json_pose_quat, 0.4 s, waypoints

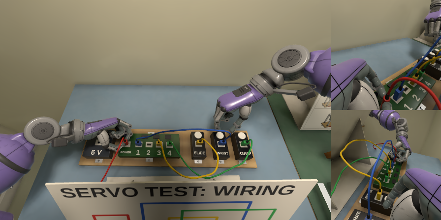R 323 -182 925, -41 4 -91, 3 100 3, 14, tips 16 27 124, 15 68 125, 6 44 74, -10 40 66. L 297 124 865, -37 -59 -72, -86 52 1, 1, tips 19 -34 107, 18 -57 107, 6 -44 64, -10 -42 57. Base. Head 0 59. Camera 136 0 1340, 52 0 -86, 0 -100 0
{"right": {"position": [0.323, -0.182, 0.925], "rotation": [0.209, -0.010, -0.978, -0.018], "gripper": 0.014, "thumb": [0.016, 0.027, 0.124], "index": [0.015, 0.068, 0.125], "middle": [0.006, 0.044, 0.074], "ring": [-0.010, 0.040, 0.066]}, "left": {"position": [0.297, 0.124, 0.865], "rotation": [0.329, 0.458, -0.806, 0.180], "gripper": 0.001, "thumb": [0.019, -0.034, 0.107], "index": [0.018, -0.057, 0.107], "middle": [0.006, -0.044, 0.064], "ring": [-0.010, -0.042, 0.057]}, "base": [0.000, 0.000, 0.000], "head": [0.001, 1.028]}

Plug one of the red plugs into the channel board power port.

{"right": {"position": [0.323, -0.182, 0.924]}, "left": {"position": [0.297, 0.127, 0.859], "rotation": [0.329, 0.451, -0.811, 0.176], "gripper": 0.000, "thumb": [0.020, -0.056, 0.093], "index": [0.023, -0.037, 0.093], "middle": [0.006, -0.045, 0.063], "ring": [-0.010, -0.043, 0.056]}}
